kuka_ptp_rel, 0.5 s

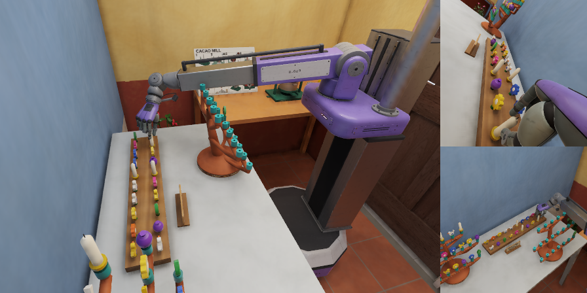R joints 15 80 288 47 -76 -91, 828 -54 894, 6 15 -99, 41 90 16, 9, tips 15 27 122, 16 65 122, 6 36 86, -9 31 78, -18 32 70. Torso joints 710. Base. Camera 707 822 1468, -16 -79 -60, -98 18 4

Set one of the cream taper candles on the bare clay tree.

PTP_REL {A1 -0.06, A2 -1.75, A3 5.2, A4 0.35, A5 1.23, A6 -1.29}
GRIP(0.0)
SET_thumb({thumb_x 0.2, thumb_y 7.1, thumb_z 0.0})
SET_index({index_x -0.1, index_y 0.3, index_z 0.3})
